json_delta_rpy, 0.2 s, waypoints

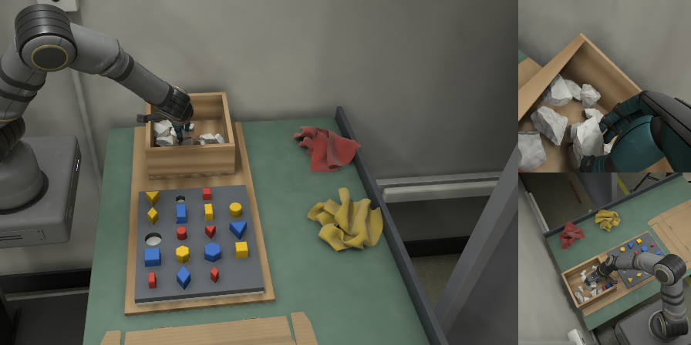R 430 199 81, 2 10 -100, 25 96 10, 26, tips 12 18 105, 18 58 105, 4 55 105. Base. Camera 421 -851 897, 15 72 -67, 99 -16 5

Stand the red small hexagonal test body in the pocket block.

{"arm": {"position": {"x": 25.3, "y": 29.6, "z": 0.5}, "rotation": {"roll": 0.4, "pitch": -0.2, "yaw": -12.0}, "grip": 0.14, "thumb": {"thumb_x": 0.4, "thumb_y": 5.7, "thumb_z": -0.9}, "index": {"index_x": -0.1, "index_y": -4.0, "index_z": -0.9}, "middle": {"middle_x": 0.0, "middle_y": -0.8, "middle_z": -0.2}}}
